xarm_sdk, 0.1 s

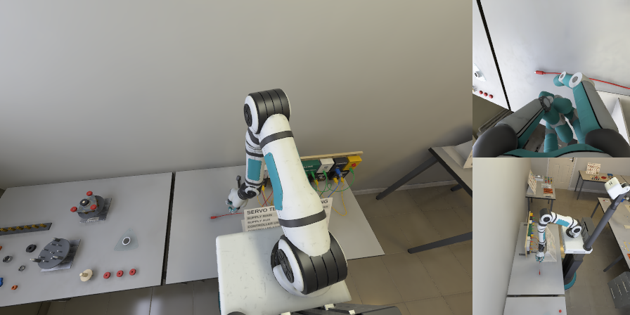R 410 150 931, 12 41 -90, -82 -47 -32, 27, tips 0 32 87, 19 -7 147, -8 -8 125, -12 17 146, 19 3 102. Base. Camera 16 177 1875, 59 -9 -80, -14 -99 0
arm.set_servo_cartesian([409.6, 150.3, 931.0, -160.5, 16.6, -54.7])
arm.set_gripper_position(146)
arm.move_thumb(0.0, 32.3, 86.8)
arm.move_index(19.3, -6.5, 146.8)
arm.move_middle(-8.4, -8.1, 125.0)
arm.move_ring(-12.4, 16.7, 146.4)
arm.move_little(18.5, 3.4, 102.2)
base.move(0.0, 0.0, 0.0)

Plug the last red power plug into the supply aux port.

arm.set_servo_cartesian([397.1, 191.5, 903.4, -156.8, 17.6, -40.6])
arm.set_gripper_position(167)
arm.move_thumb(0.0, 28.0, 99.9)
arm.move_index(19.2, -6.6, 146.8)
arm.move_middle(-12.7, -17.9, 109.7)
arm.move_ring(-13.1, 17.0, 145.8)
arm.move_little(19.9, 6.1, 92.9)
base.move(0.1, 0.0, 0.0)
